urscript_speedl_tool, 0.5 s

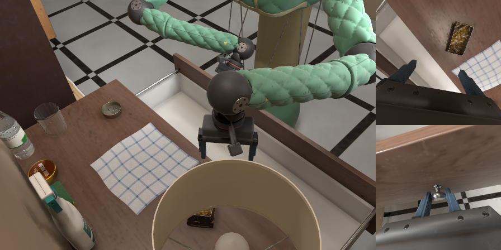R 60 933 994, -52 71 -47, -66 0 75, 34. L 50 647 467, 0 100 0, -99 0 15, 105. Camera 1008, -5 75 66, 100 7 0

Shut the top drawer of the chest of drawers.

speedl(in_tool([0.152, -0.001, 0.155, 0.00, 0.00, 0.00]), a=5) # right
rq_move(199) # right
speedl(in_tool([0.003, 0.001, 0.002, 0.00, 0.00, 0.00]), a=5) # left
rq_move(12) # left
